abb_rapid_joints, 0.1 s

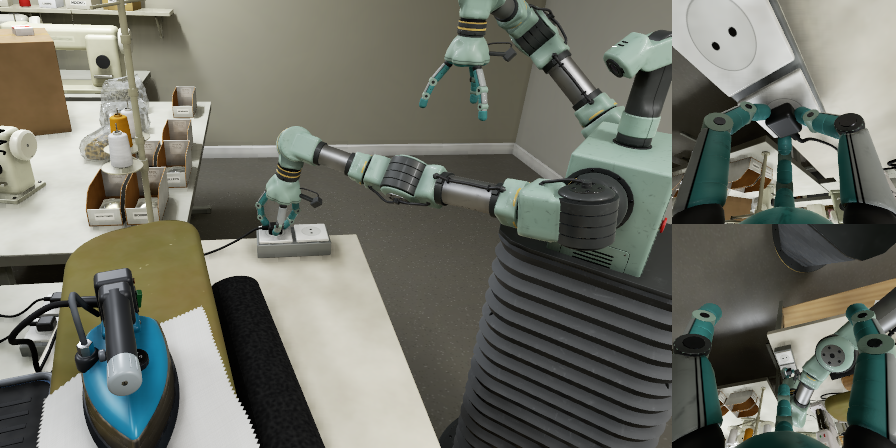R joints 129 10 -82 84 -102 135 123, 383 8 408, 0 0 -100, 0 100 0, 142, tips 0 -82 147, 71 41 147, -71 41 147. L joints 80 -8 48 30 98 105 88, 733 244 69, 22 6 -97, -70 71 -11, 34, tips 0 22 145, 23 -13 146, -23 -12 145. Torso joints 335. Camera -55 1116 703, 50 -73 -47, -81 -59 5
T_ROB_R: MoveAbsJ [128.9,9.8,-81.8,84.4,-102.1,134.6,122.9], vmax, fine, tool0;
T_ROB_R: g_MoveTo 142.1;
T_ROB_R: Set_thumb [0.0,-81.8,146.7];
T_ROB_R: Set_index [70.7,40.7,146.7];
T_ROB_R: Set_middle [-70.7,40.7,146.7];
T_ROB_L: MoveAbsJ [79.8,-8.4,47.5,30.0,97.9,104.8,88.2], vmax, fine, tool0;
T_ROB_L: g_MoveTo 33.5;
T_ROB_L: Set_thumb [0.0,21.6,144.9];
T_ROB_L: Set_index [23.3,-12.7,145.7];
T_ROB_L: Set_middle [-23.1,-12.1,144.7];
Set_torso [335.5];

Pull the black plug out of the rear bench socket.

T_ROB_R: MoveAbsJ [128.9,9.9,-81.7,84.6,-102.0,134.6,123.0], vmax, fine, tool0;
T_ROB_L: MoveAbsJ [79.7,-9.0,47.3,31.6,97.2,105.9,87.2], vmax, fine, tool0;
T_ROB_L: g_MoveTo 19.0;
T_ROB_L: Set_thumb [0.0,-8.8,126.3];
T_ROB_L: Set_index [-16.6,9.5,114.7];
T_ROB_L: Set_middle [13.6,6.7,117.9];
